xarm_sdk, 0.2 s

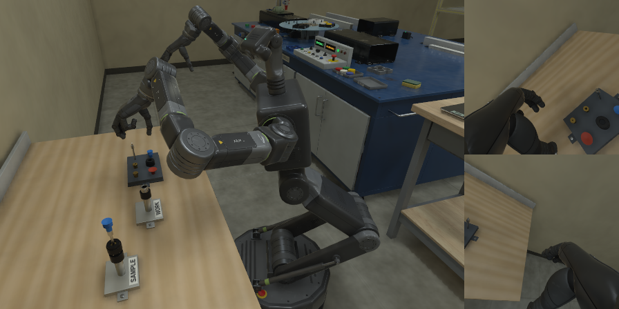R 456 -219 1151, 0 0 -100, 100 0 0, 96, tips 15 -12 123, 21 106 124, 4 106 125, -13 107 122, -28 104 102. L 514 200 1063, 0 0 -100, -98 -21 0, 65, tips 15 -6 124, 24 -87 125, 6 -86 125, -10 -40 66, -22 -39 60. Camera 147 1084 1525, 5 -85 -52, -100 -6 -1
right.set_servo_cartesian([455.7, -218.6, 1150.9, 180.0, -0.1, 90.0])
right.set_gripper_position(850)
right.move_thumb(14.9, -12.0, 123.1)
right.move_index(21.1, 105.7, 124.2)
right.move_middle(3.9, 106.2, 125.3)
right.move_ring(-12.5, 106.7, 121.6)
right.move_little(-28.2, 104.4, 102.2)
left.set_servo_cartesian([513.8, 200.0, 1063.4, 179.8, 0.2, -77.9])
left.set_gripper_position(575)
left.move_thumb(15.2, -6.5, 124.3)
left.move_index(23.8, -87.0, 125.5)
left.move_middle(5.8, -85.8, 125.3)
left.move_ring(-9.8, -40.0, 66.4)
left.move_little(-21.6, -39.3, 59.7)

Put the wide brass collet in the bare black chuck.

right.set_servo_cartesian([452.3, -223.5, 1151.7, 180.1, 0.1, 90.0])
left.set_servo_cartesian([540.3, 164.8, 1031.2, 180.2, 0.1, -74.5])
left.set_gripper_position(505)
left.move_thumb(15.2, -8.5, 124.3)
left.move_index(23.8, -84.0, 125.5)
left.move_middle(5.8, -82.8, 125.3)
left.move_ring(-9.8, -40.0, 66.3)
left.move_little(-21.5, -39.3, 59.6)
